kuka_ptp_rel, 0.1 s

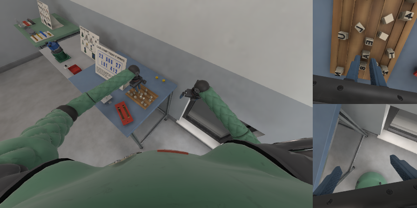R joints 0 39 -14 126 34 -92 44, 583 -311 107, 28 8 -96, -18 -97 -14, 110. L joints 45 29 -62 93 51 -93 97, 758 95 61, 0 0 -100, -70 72 0, 22. Torso joints 915. Base. Camera 131 -9 799, 52 -5 -85, -10 -99 0

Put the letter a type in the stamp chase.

L: PTP_REL {A1 -0.31, A2 -0.11, A3 -0.02, A4 -0.51, A5 -0.29, A6 0.38, A7 0.16}
